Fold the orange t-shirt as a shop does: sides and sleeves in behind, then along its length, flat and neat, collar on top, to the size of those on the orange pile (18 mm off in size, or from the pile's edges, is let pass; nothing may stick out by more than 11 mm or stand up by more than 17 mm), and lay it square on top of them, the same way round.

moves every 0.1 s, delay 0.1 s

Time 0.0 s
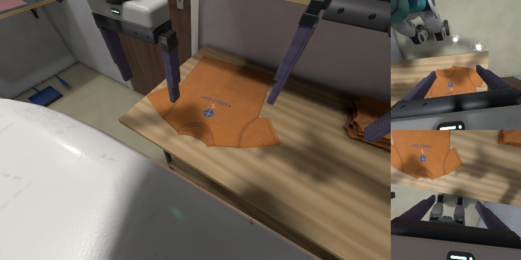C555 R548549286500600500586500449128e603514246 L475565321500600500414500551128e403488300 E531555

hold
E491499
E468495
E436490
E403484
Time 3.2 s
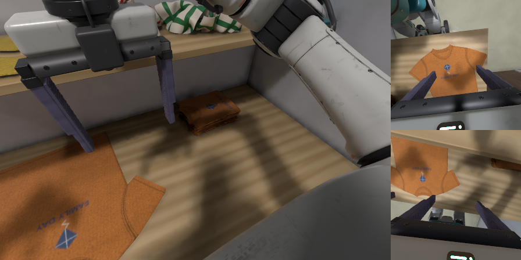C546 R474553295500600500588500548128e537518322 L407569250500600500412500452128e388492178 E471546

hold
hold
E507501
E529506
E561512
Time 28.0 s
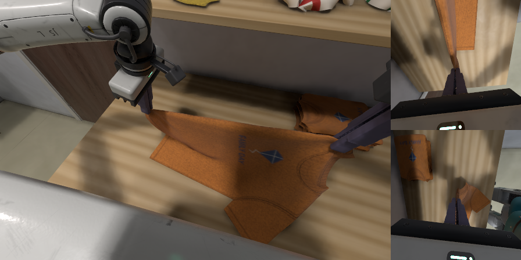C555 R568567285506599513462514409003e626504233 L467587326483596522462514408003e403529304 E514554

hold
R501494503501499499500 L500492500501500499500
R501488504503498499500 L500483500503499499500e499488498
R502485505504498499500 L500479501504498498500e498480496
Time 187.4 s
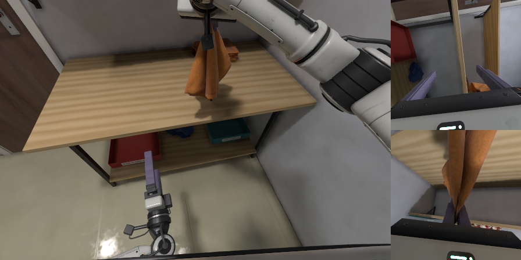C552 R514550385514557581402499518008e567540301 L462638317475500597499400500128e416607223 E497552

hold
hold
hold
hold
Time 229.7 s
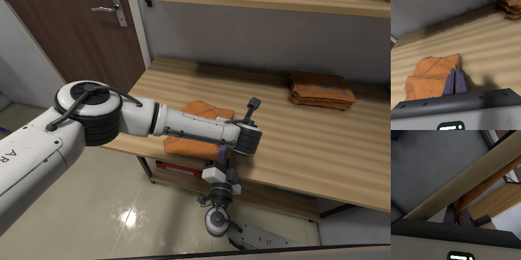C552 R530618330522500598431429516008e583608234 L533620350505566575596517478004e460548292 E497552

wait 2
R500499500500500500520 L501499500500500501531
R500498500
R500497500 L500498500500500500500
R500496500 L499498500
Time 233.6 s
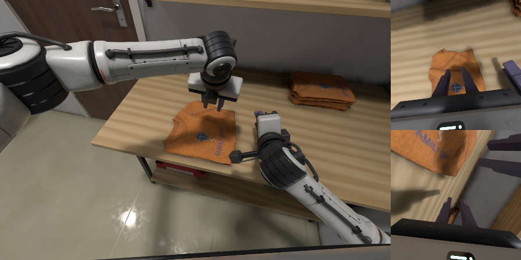C552 R553601338517545587482414548028e600599241 L516599350507590542596505473035e441534295 E497552

Re522474525
Re519474524
Re516474523
Re513474522
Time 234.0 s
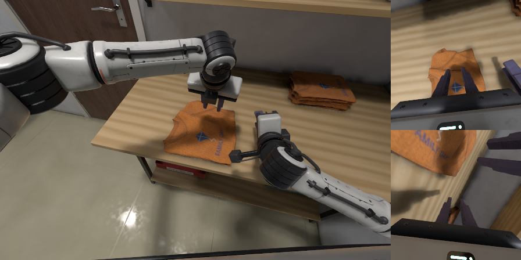C552 R553601338518545587482414548028e609588252 L516599349507590542596505473035e441534295 E497552

Re511474521
Re509474520
Re507474519
Re505474519
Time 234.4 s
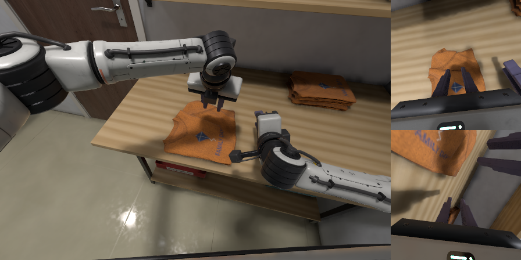C552 R553601338518545587482414548028e614577261 L516599349507590542596506473035e441534295 E497552

Re503475518
Re502475517
Re501474517
Re499474517
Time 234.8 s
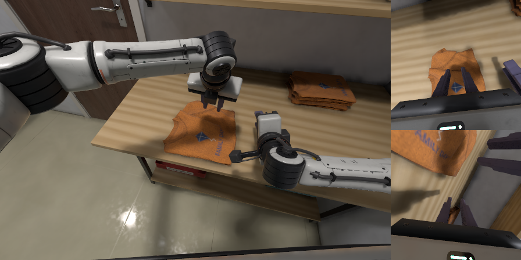C552 R553602338518545588482414548028e616566269 L516599349507590542596506473035e441534295 E497552

Re498474516
Re496474516
Re494474516
Re493473516
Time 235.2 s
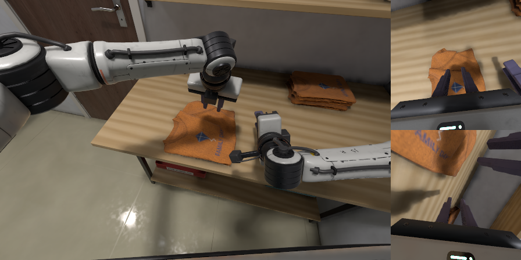C552 R553602338518545588482414548028e615555276 L516600349507590542596506473035e441534295 E497552

Re491473515
Re489472515
R500501500499500500512e489471514 L499500500499500500505
R500501499497503504500e491479509 L493499501497500500500
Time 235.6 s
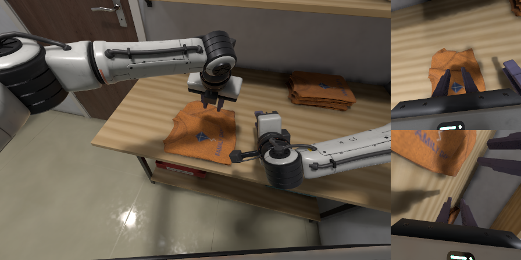C552 R553601338517545588482414548028e611543283 L516599349507590542596506473035e441534295 E497552

R500502498494507508500 L486498502494500500500
R499503497493509511500 L483498502492501500500
R499504496493509511500 L484499501492501500500
R498504496493509511500 L485499501492500500500
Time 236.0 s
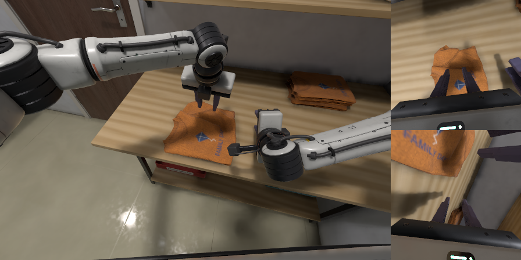C552 R553603338519553583495416555040e610538285 L511599350507593535596504472040e438534295 E497552

R497504495493509511500 L486500500492500500500
R497504494494509511500 L486500501494500500500
R496504493494509511500 L487500501496500500500
R495504492493509511500 L488500501498501501500
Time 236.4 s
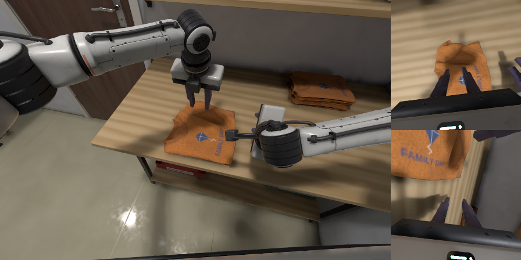C552 R552604335520564574517423562040e610539284 L504599350507597525596500472040e435534295 E497552

R495504492493509511500 L489500500498501501500
R495504492493509511500 L488500499498501501500
R495503492493508510500 L488500499498501501500
R494503492494508510500 L488500498497501501500
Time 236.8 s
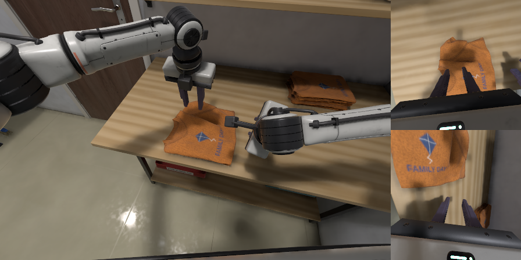C552 R550606332518575564538435566040e611540284 L499599350506598521596500470040e432534295 E497552

R494503491494509511500 L488500498
R493503491493509511500e502500498 L488501498498500501500
R493502492493509511500e502498498 L489501497497501501500
R494501492494511509500 L488500497497501501500
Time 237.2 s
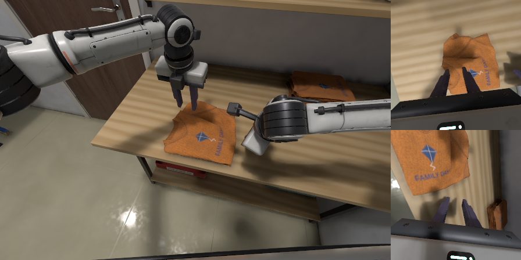C552 R547607328513583554556449565040e612540283 L494599349505598518595500469040e429534294 E497552

R495501492495514507500 L488500497498501501500
R494502491495516506500 L489500496498501501500
R494502491494516506500e490497508 L489501496497501501500
R494501491494516506500e492495507 L489501495
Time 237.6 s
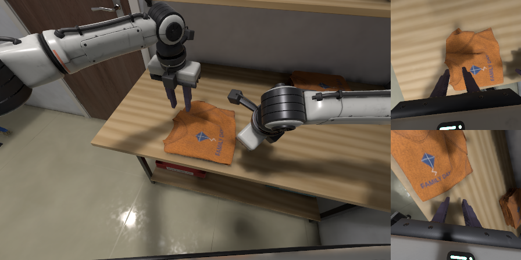C552 R545608324513589544574462555040e610541284 L489599348504599514595501468040e426534294 E497552

R493500492495516506500 L490501495498500501500
R493501491495516505500 L490501495497500501500
R492501491495516505500 L490501495497501501500
R492501490495516505500 L490501494
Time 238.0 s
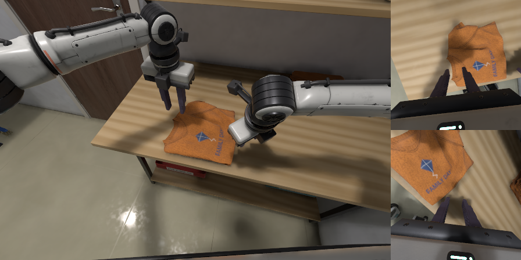C552 R542608320514593533589473538040e606540287 L484599346503599510594501467040e423535293 E497552

R491500490495516505500 L490501494498501500500e491497498
R491500491495516506500 L490501494498501501500
R490501491495515506500 L491501494498501501500
R490501490495515505500 L492501494497500501500
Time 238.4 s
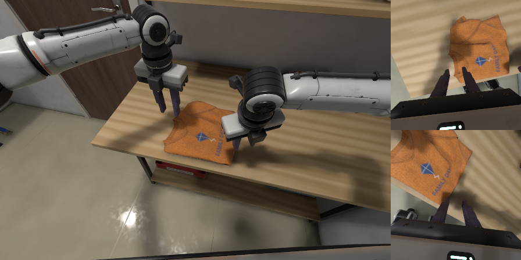C552 R538609316513597522597483516040e603542289 L480600343502600508594500466040e419534292 E497552

R490501490494516505500 L492501494
R490501490494515506500 L492502494498501501500
R489500490495515505500 L491502494498501501500
R489500490496515505500 L492501494498501501500
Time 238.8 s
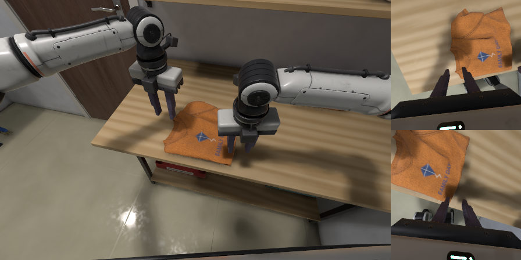C552 R534609312509599511599491494040e601545290 L476601341501600504594500465040e416534291 E497552

R489500490495515505500 L492501494498501500500
R489500490495515505500e498502501 L493502494498501500500
R489500490496514505500e500502500 L493502494498500501500
R492500493497509504500e499501500 L496501495
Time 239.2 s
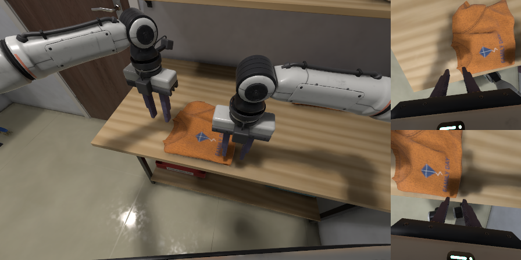C552 R529609307504600503596497471040e600546290 L473601338501600502593500464040e413535290 E497552

Re501501499
hold
hold
hold
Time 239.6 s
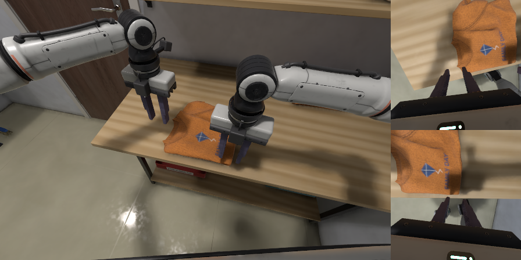C552 R527609305500600500593500464040e600547290 L472601337500600501593500464040e413535290 E497552

B506500502
B519500508
B535501514
B547501519
